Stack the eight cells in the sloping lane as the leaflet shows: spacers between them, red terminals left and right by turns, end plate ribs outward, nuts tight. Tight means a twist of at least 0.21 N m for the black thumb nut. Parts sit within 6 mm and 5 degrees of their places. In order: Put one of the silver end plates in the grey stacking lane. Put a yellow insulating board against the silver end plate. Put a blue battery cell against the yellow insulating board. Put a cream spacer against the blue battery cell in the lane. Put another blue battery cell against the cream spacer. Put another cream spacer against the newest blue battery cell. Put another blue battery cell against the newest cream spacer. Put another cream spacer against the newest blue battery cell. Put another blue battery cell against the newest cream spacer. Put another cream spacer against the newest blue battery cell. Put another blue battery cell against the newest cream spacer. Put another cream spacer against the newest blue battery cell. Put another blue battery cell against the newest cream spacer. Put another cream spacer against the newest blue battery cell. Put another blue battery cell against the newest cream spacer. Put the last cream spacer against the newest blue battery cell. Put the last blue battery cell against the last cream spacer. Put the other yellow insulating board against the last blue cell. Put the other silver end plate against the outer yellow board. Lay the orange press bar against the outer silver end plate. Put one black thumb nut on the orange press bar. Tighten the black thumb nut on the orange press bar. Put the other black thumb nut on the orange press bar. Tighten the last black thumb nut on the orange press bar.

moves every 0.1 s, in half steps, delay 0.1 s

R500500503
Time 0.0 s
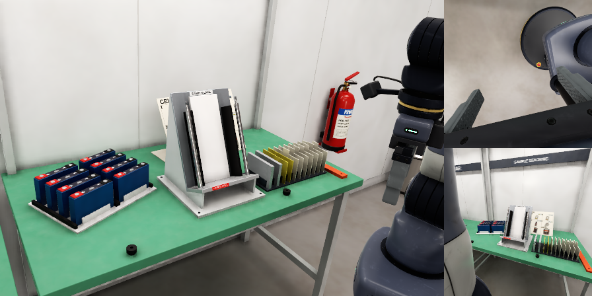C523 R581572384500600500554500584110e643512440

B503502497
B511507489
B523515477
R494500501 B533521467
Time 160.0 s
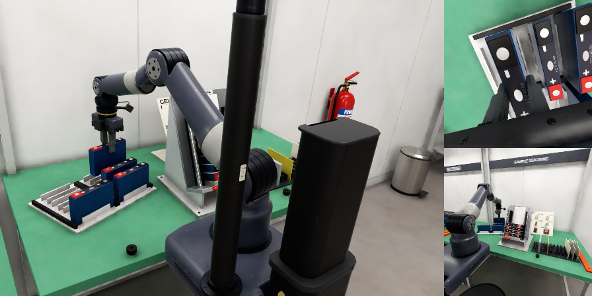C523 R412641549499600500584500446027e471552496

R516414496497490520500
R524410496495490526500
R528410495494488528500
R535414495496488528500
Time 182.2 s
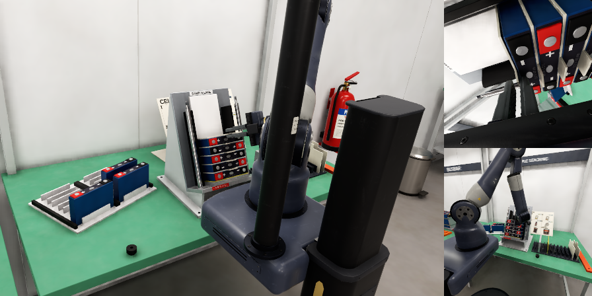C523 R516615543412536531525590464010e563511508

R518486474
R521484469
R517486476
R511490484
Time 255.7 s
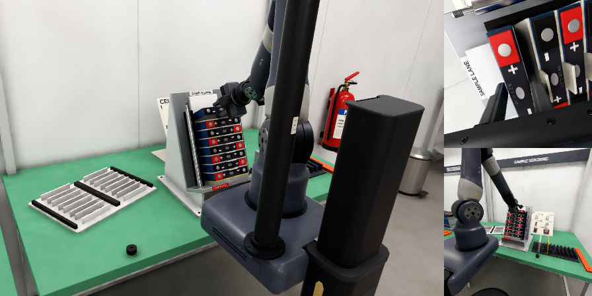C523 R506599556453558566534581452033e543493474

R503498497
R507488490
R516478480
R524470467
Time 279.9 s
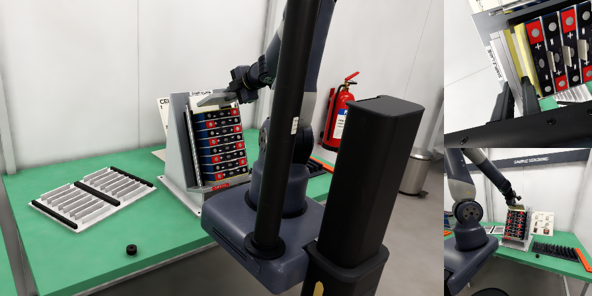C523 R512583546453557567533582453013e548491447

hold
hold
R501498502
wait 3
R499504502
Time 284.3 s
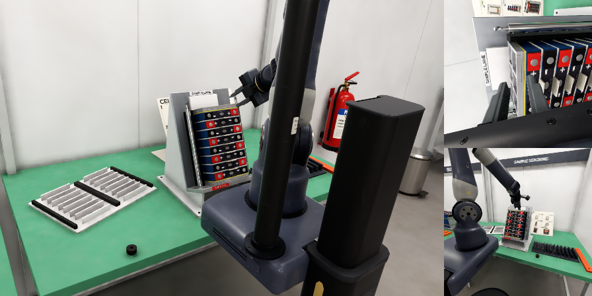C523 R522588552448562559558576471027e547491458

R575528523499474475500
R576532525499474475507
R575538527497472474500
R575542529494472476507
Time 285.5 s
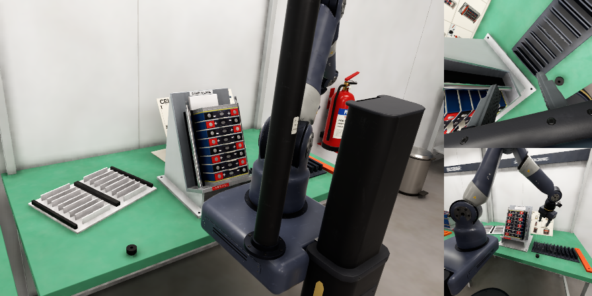C523 R574614572464590524593533515056e567505498

R580542535494476478500
R584544536494476478500
R585542538494474478500
R581538539494474478500
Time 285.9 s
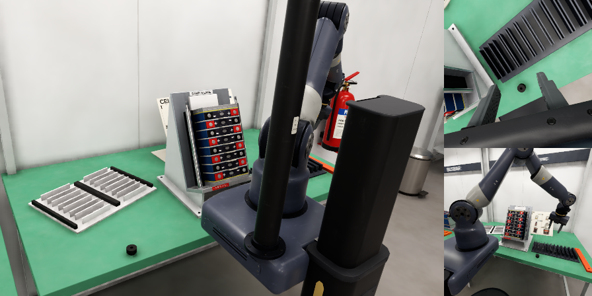C523 R592623579475596513593520532056e575515509

R579540536494476478500
R582542535494476478500
R580540535494476478500
R574534531493478479500
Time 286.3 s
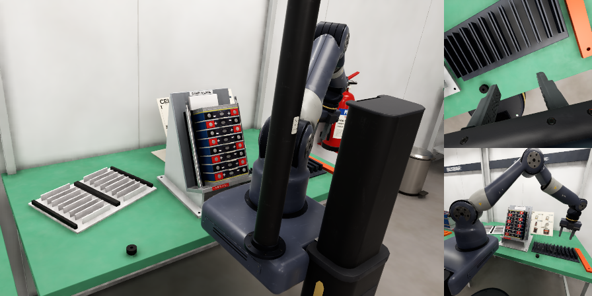C523 R610632588489599505587507549056e582529519

R558524522494482484500
R537516515497488489500
R517508507
R504500501
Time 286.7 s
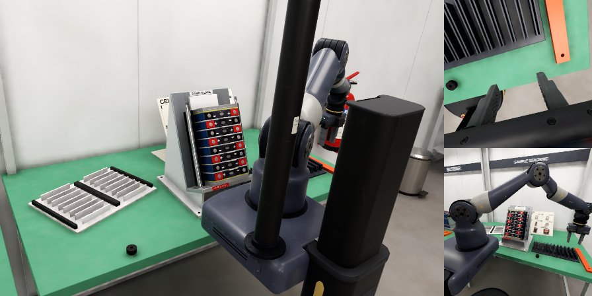C523 R621637592499600500581501558056e586540525

hold
R498498499501500498500
hold
hold
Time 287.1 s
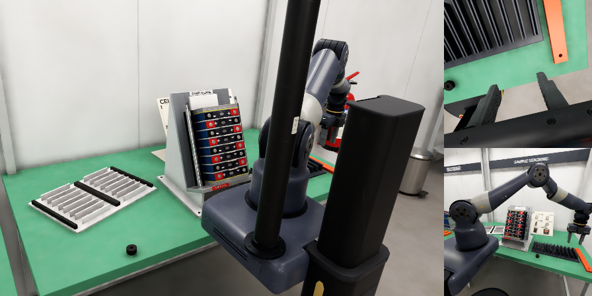C523 R621637593500600500581500559056e586541526

R499498498
hold
R497498495
R497498495
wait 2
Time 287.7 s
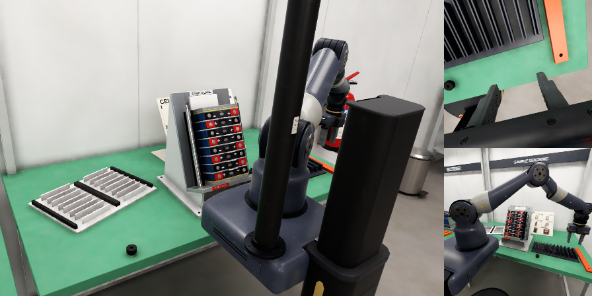C523 R621637592500600500581500559056e585540525

B501496500
B503484500
B505468500
B506456500
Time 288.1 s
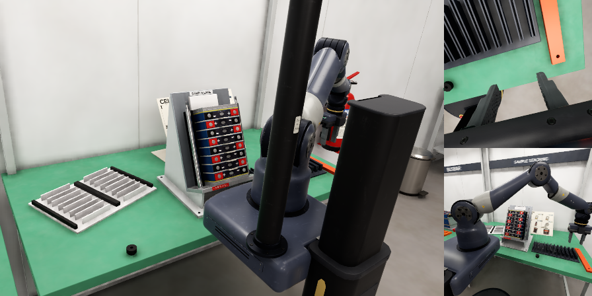C523 R624637595500600500581500559056e587540527

B507451500
B507454500
B506463500
B504479500
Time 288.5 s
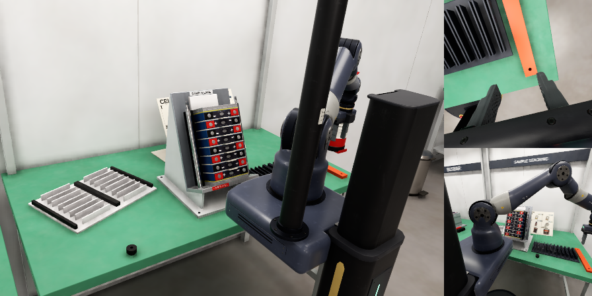C523 R639637610500600500581500558056e601540541

hold
hold
hold
hold
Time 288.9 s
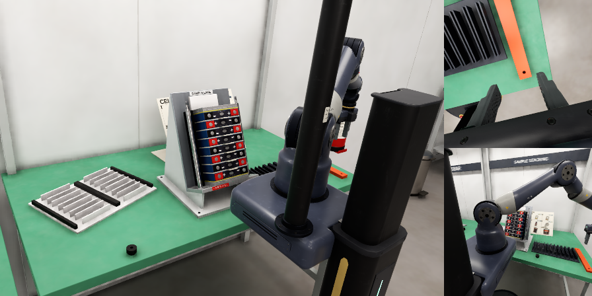C523 R640637612500600500581500559056e605540545

hold
hold
hold
R498512499
R497530503500500500495
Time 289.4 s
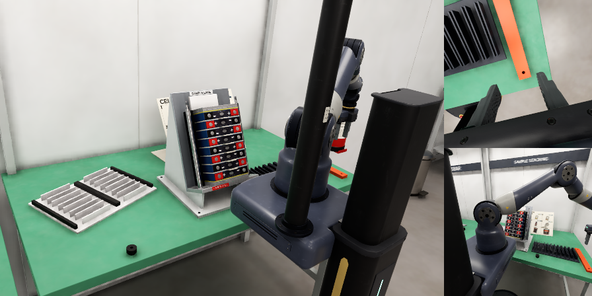C523 R641637612500600500581500558056e605540545

R496552507
R495568509500500500491
R495580509
R495584509
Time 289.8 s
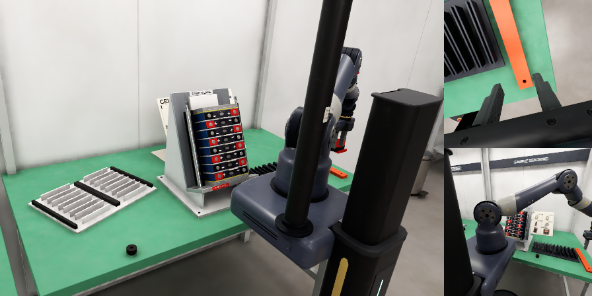C523 R640650614500600499581501559045e606548549

R495580509
R496566505
R498556501
R500544500502500499503
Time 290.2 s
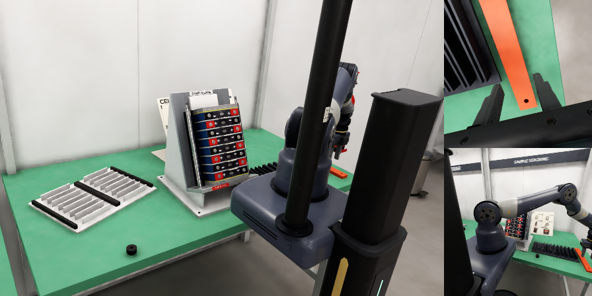C523 R639666616500600499581501558045e607560553

R499532498
R499520498500500500496
R499510498
hold
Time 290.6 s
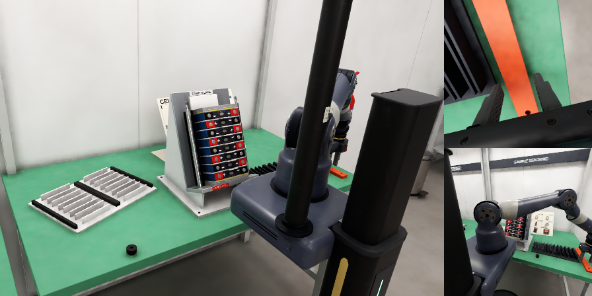C523 R639673616500600500581500558044e608566554

hold
hold
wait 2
R499506498
R499514498
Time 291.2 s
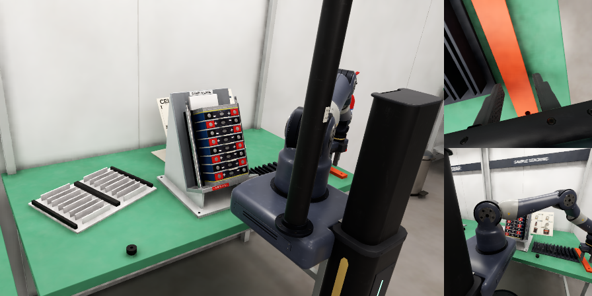C523 R639673616500600500581500558044e608566554

R499516498
R498514499
R498510499
R498504499
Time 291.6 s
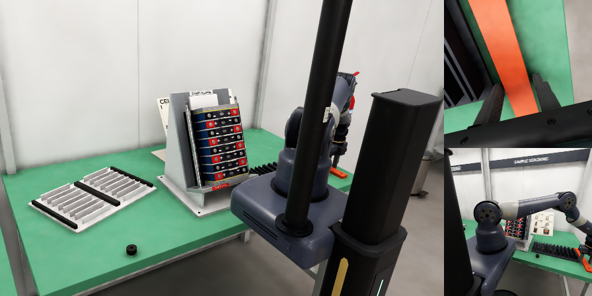C523 R639677616500600500581500558044e608569554

hold
R499500498500500500460
R499500498500500500460
R499498498500500500461
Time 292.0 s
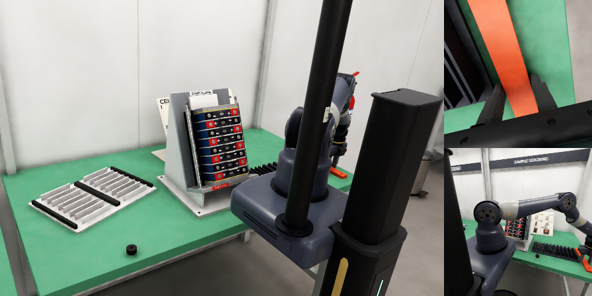C523 R639678616500600500581500558036e608570554

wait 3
R500492500
R500482500
R500470500
R498462499
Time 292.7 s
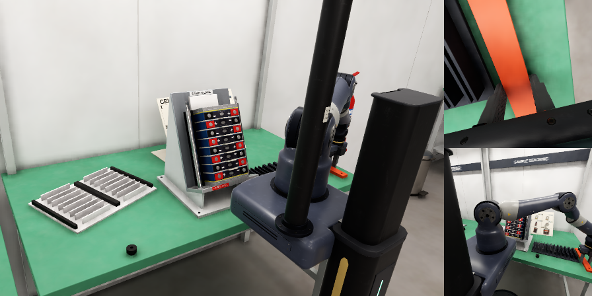C523 R639676616500600499581501558036e608569554

R498458501502500501500
R499458502
R500466500
R501478498
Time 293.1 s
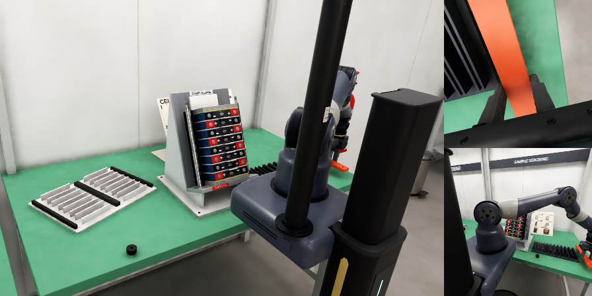C523 R639669616500600500581500559036e607563553

hold
hold
R498496499502500501500
hold
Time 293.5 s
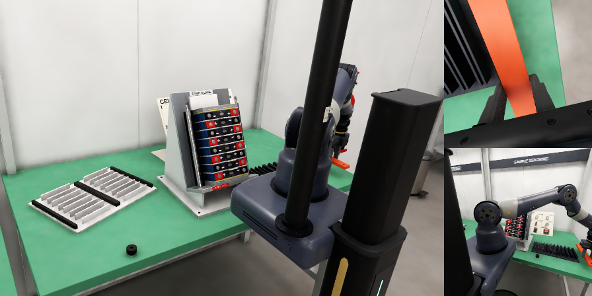C523 R639666616500600500581500558036e607561553

R498494499
R496482499502496501500
R490468497499492502500
R481446495499488504500
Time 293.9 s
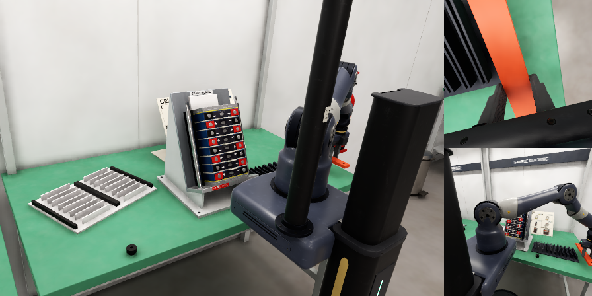C523 R639664616500600500580500560036e607560553

R471430492498486506500
R464418494498482506500
R458420493496482505500
R453418491496482505500
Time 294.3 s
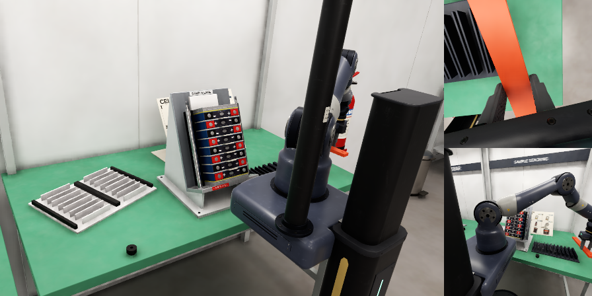C523 R632650615497600498572504569036e604549551

R449420488498482506500
R446422487498482506500
R444424486498482506500
R441426488496484505500
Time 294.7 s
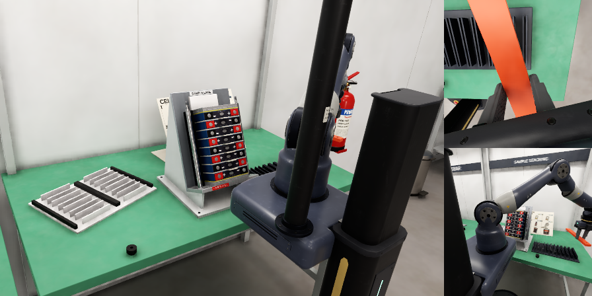C523 R621633613494600495562508578036e597537547

R442426486496484505500
R442430486496484505500
R439432487498484508500
R435432488498482508500
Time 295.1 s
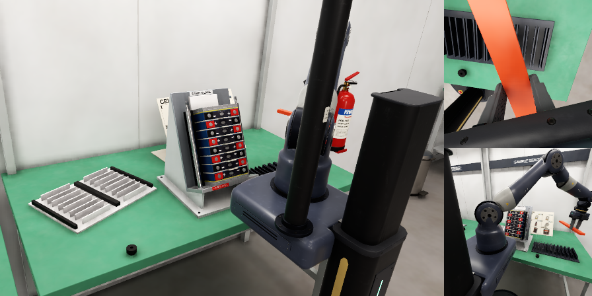C523 R608618610491599492551512585036e590526542

R433434488496482505500
R431434487496484505500
R435436486496484507500
R436438484496484507500
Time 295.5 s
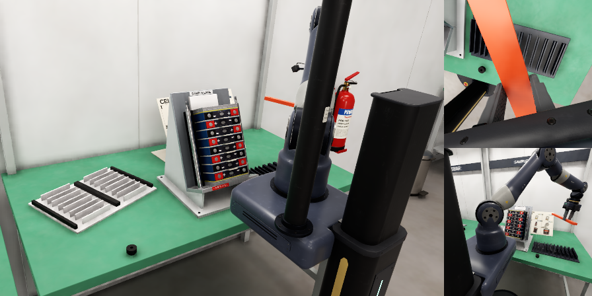C523 R594605608489599488539516591036e583519538

R433438481496482505500
R429440478496482505500
R430444476496482505500
R430448476496482505500
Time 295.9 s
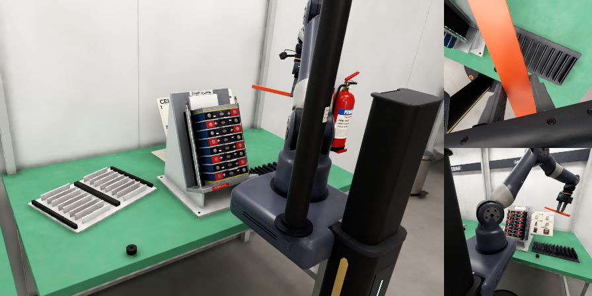C523 R579592604487598483526520595036e576514533

R430452476495482503500
R426456475496480501500
R422460474498478501500
R423464470498478501500
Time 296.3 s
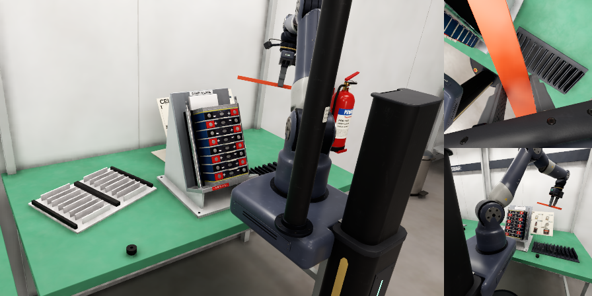C523 R564583599489597479511523597036e569509529

R428466470498480501500
R426470467498480501500
R423474462498478501500
R421480462496476499500
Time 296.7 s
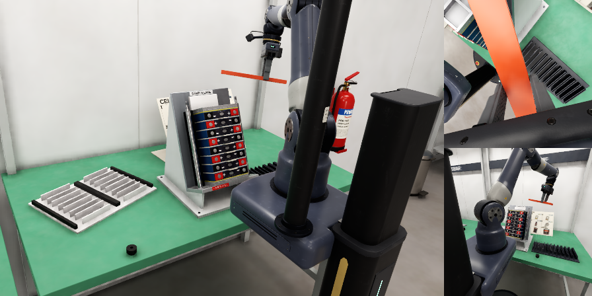C523 R547576592493597476496524597036e562506524

R423486462497476497500
R421492462495474496500
R425496463495474496500
R425502465493472496500
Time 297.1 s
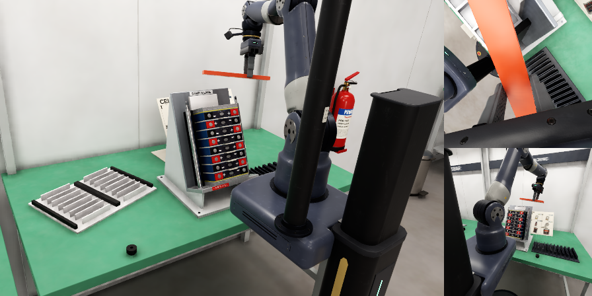C523 R530574584502596472478528594036e554505520

R425508463493472496500
R433516465493472496500
R443522466491472493500
R455532467491472493500
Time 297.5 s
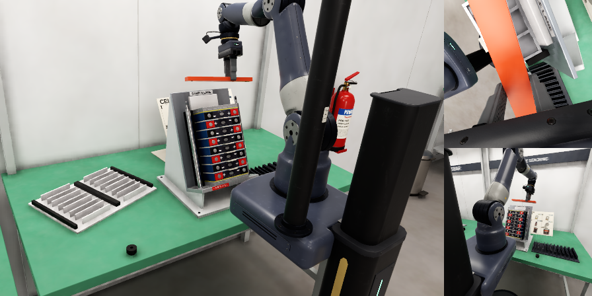C523 R515577576512594469460534585036e545506520

R468536472491476493500
R483530481493480496500
R491520487497486497500
R498510493498494499500
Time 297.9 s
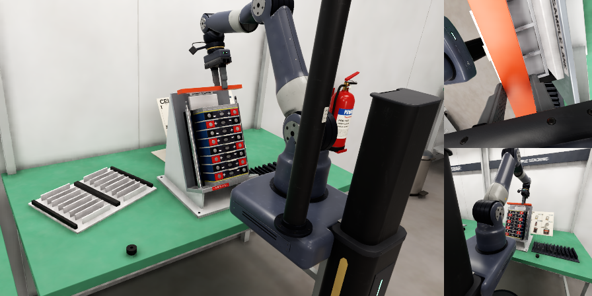C523 R508585572523592467449540576036e538509521

hold
hold
hold
hold
hold
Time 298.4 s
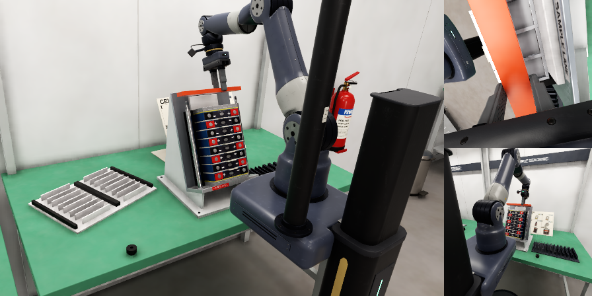C523 R508586571523591467448541575036e537510521

R504496499
hold
hold
R502498499
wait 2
R502500499
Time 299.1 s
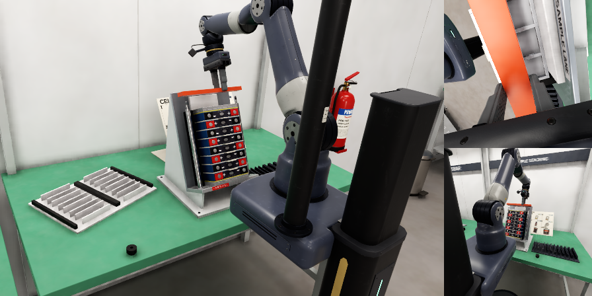C523 R509586571523591467448541575036e538510521

R502502499
R502506499
R503508497
R503508497
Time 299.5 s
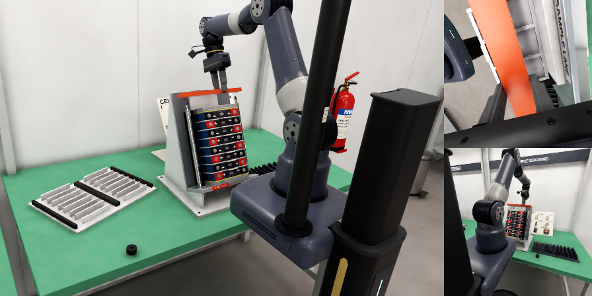C523 R509587571524591467448541575036e537510521

R503508497
R503506497
R502502499
hold
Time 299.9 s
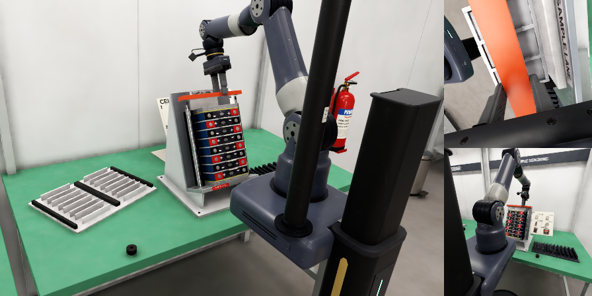C523 R509590571524591467448541575036e537510522

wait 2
R502498499
R502500499
R502500499
R502500499
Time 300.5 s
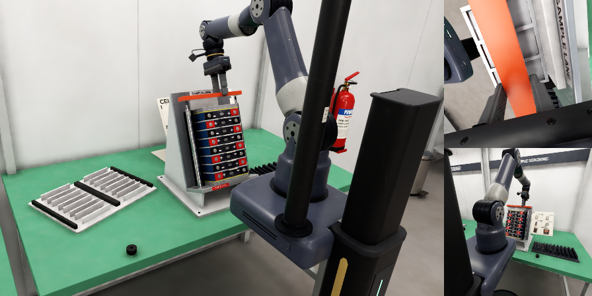C523 R509590571523591467448541575036e537510522

R503500497
R501500496
R501500496500502500500
R503502497
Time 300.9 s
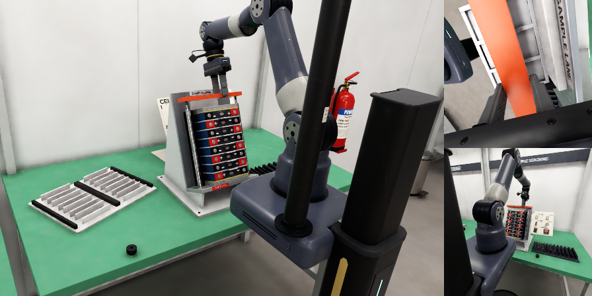C523 R509591571523591467448541575036e537510522

R505504497
hold
R503502497
R503502497
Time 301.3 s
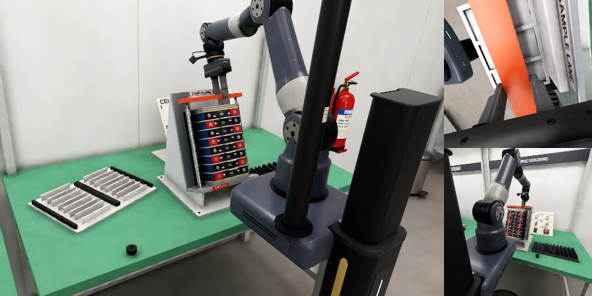C523 R510592570524591467448541575036e537510522

hold
hold
hold
R502502499
R503504497
